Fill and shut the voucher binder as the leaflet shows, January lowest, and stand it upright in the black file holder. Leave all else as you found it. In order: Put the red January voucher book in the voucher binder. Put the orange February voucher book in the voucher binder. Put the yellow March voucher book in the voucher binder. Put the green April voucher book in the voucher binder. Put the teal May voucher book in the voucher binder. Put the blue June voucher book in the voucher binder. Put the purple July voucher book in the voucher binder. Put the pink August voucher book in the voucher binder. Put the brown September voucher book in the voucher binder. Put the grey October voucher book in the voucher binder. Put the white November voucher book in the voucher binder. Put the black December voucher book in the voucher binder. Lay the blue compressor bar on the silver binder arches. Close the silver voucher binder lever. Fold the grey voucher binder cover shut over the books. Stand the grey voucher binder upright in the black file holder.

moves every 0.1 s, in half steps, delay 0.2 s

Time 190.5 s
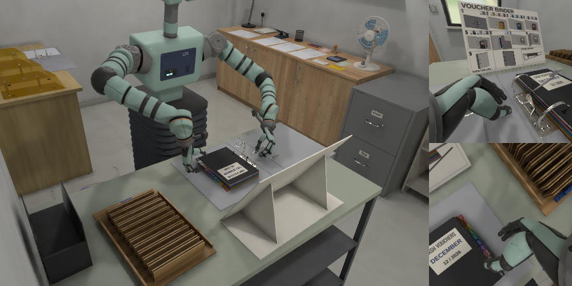C532 R489676500556570545450571451059t513504605i517575605m503575606e410600514 L553691541443571459441499581013t513474605i518448605m504447605e568652651

R410488461472506523500
R408494460474506523500
R407496462474506523500
R410496461474506523500
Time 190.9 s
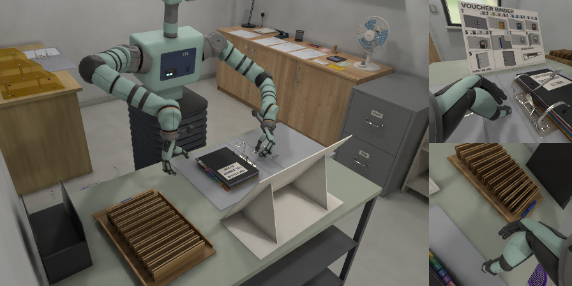C532 R472674491545585527438552441062t513502604i517576605m503577605e403594515 L553691540443571459441499581013t513474605i518448605m504447605e568652651

R410496461474506523500
R408500458474506521500
R412506455474506521500
R417518450474506521500e491506501
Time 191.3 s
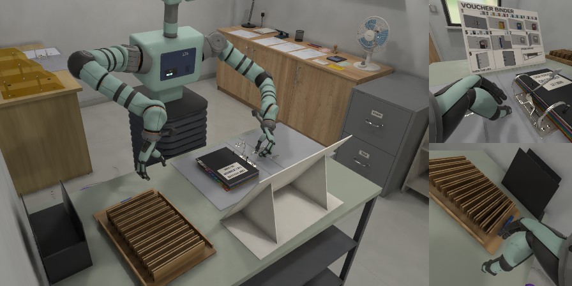C532 R451674481531595507429528436062t513502604i517576605m503577605e394592518 L553691540443571459441499581013t513474605i518448605m504447605e568652651

R428528448474506521500
R445540455480506517500
R464548469486504510500
R480546483492502506500
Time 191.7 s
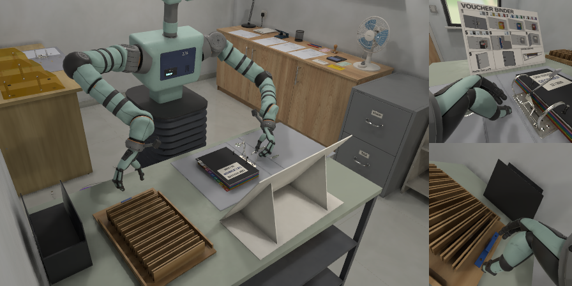C532 R434679469517598489423506436062t513502604i517576605m503577605e389593519 L553691540443571459441499581013t513474605i518448605m504447605e568652651

R493538496
R499520502
R501506504
hold
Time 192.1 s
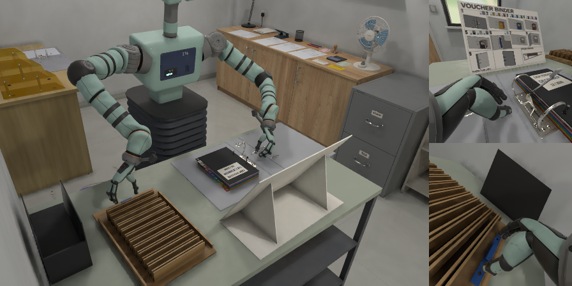C532 R430689466513598484422500437062t513502604i517576605m503577605e392599517 L553691540443571459441499581013t513474605i518448605m504447605e568652651

hold
hold
R499508502t500506500i501495500m500495500
R499516502
R499512502m500495500
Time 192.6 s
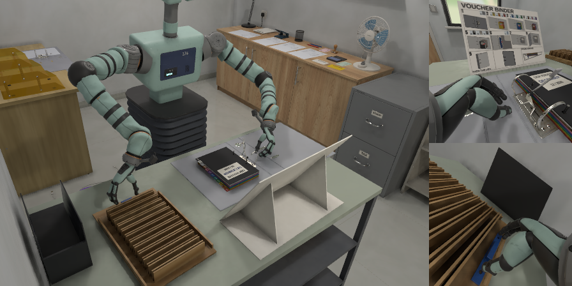C532 R431690466513598484422500437062t513502604i517576605m503577605e393600516 L553691540443571459441499581013t513474605i518448605m504447605e568652651

R499504504t500505500i500495500m500495500
R501500504t500505500i500495500m500495500
Ri500495500m500495500
Rt500504500i500495500m500495500
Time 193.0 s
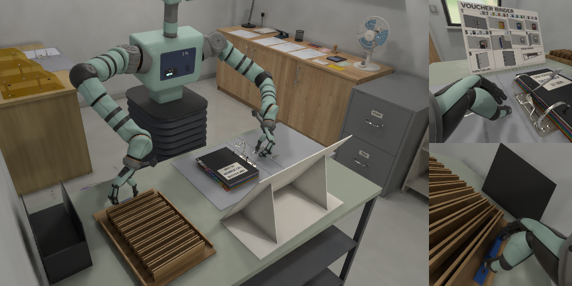C532 R430693466513598484422500437051t513508604i518571605m503571605e394601516 L553691540443571459441499581013t513474605i518448605m504447605e568652651

Rt499504500i500495500m500495500
Rt499499500i500495500m500495500
Ri500495500m500495500
R500500500i500495500m500495500
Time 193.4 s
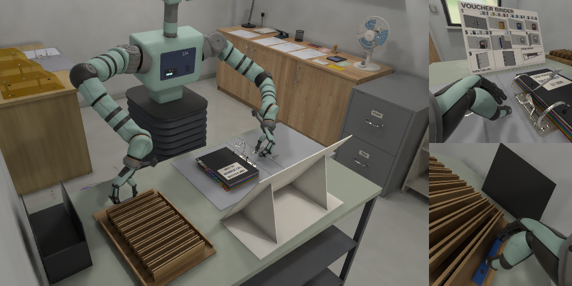C532 R431693466513598484422500437041t513512605i518565605m503566605e394602516 L553691541443571459441499581013t513474605i518448605m504447605e568652651

Ri500495500m500495500
Ri500497500m500495500
Rt500501500i499500500m500495500
Ri500501500m500495500
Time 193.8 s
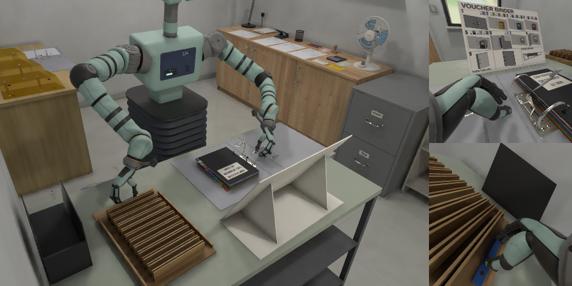C532 R431693466513598484422500437038t512509604i518559606m503560605e394602516 L553691541443571459441499581013t513474605i518448605m504447605e568652651

hold
Rt500507500i500495499m500499500
R499500504t501515499i500490498m500498499
R499500504500502500500t501521496i499486496m500496498
Rt501521496m500495498
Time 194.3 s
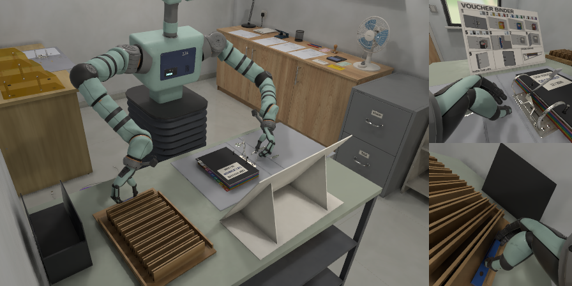C532 R431693466513598484422500437036t513510605i518559605m503557605e394602516 L553691541443571459441499581013t513474605i518448605m504447605e568652651

Rt501521496i499485496m500495499
Ri499483496
Ri499482495m500499500
R497496501
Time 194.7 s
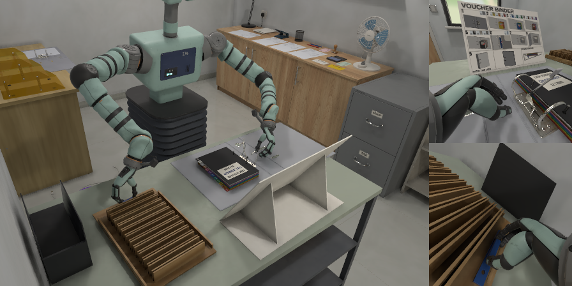C532 R431693466513598484422500438030t512513604i518560606m503552603e394602516 L553691540443571459441499581013t513474605i518448605m504447605e568652651

R497474501
R499448502500498500500
R505422504500496500500
R513410511500492500500
